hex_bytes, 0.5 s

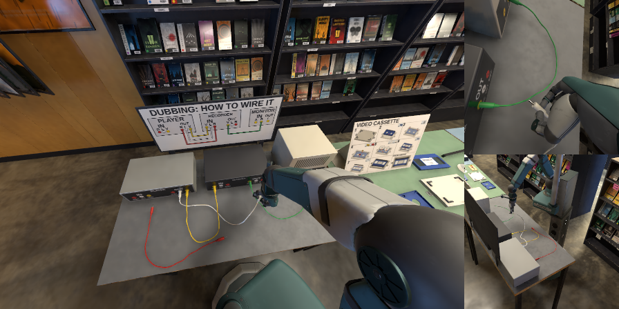R 112 661 269, -54 81 22, 73 59 -35, 1, tips 18 34 106, 19 56 108, 6 45 63. Base. Head 57 51. Camera 750, 0 78 62, 100 0 0

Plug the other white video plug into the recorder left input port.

8496BB8C685A670479FFF800800800800800800800800800800800800800800
